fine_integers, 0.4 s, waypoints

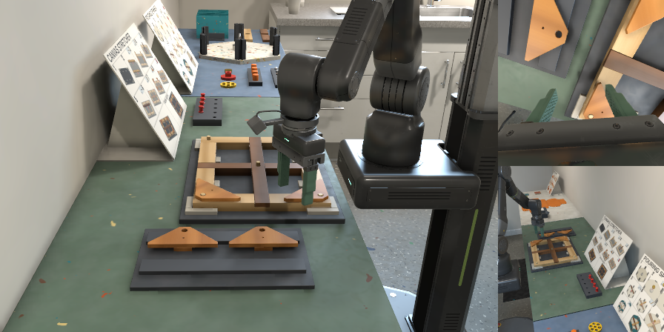R 345 327 927, 0 -1 -100, 44 -90 1, 75. Base. Camera 468 1238 1396, -3 -91 -42, -100 3 2
34452,32683,92711,30528,7145,-15,7547,0,0,0

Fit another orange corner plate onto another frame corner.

40920,40837,91939,31396,68,58,7667,2,14,0
